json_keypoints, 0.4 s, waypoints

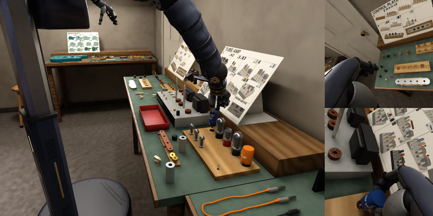R 412 -540 102, 0 -1 -100, 94 35 0, 26, tips 15 26 124, 24 67 125, 6 67 125, -10 42 56, -22 42 51. L 459 329 454, 0 0 -100, -100 0 0, 96, tips 15 12 123, 21 -106 124, 4 -106 125, -13 -107 122, -28 -104 102. Base. Camera -291 -955 450, 64 66 -38, 72 -69 0
{"right": {"points": [411.6, -539.0, 221.6, 390.4, -547.9, 101.6, 433.8, -531.9, 101.6], "thumb": [14.8, 25.6, 123.9], "index": [24.1, 66.7, 125.5], "middle": [5.6, 67.0, 125.1], "ring": [-9.7, 41.6, 56.2], "little": [-21.9, 41.7, 50.8]}, "left": {"points": [458.7, 329.4, 574.1, 400.7, 329.5, 454.1, 516.7, 329.5, 454.1], "thumb": [15.0, 12.0, 123.1], "index": [21.1, -105.7, 124.2], "middle": [4.0, -106.2, 125.3], "ring": [-12.6, -106.9, 121.5], "little": [-28.2, -104.4, 102.2]}, "base": [0.0, 0.0, 0.000]}

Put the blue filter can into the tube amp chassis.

{"right": {"points": [411.8, -539.2, 231.7, 397.4, -545.4, 111.7, 426.9, -534.4, 111.7], "thumb": [18.8, 58.2, 111.4], "index": [20.9, 48.9, 119.4], "middle": [5.4, 51.1, 118.8], "ring": [-9.8, 43.1, 55.6], "little": [-21.5, 41.7, 50.7]}, "left": {"points": [458.8, 329.7, 573.9, 400.8, 329.7, 453.9, 516.8, 329.7, 453.9]}}
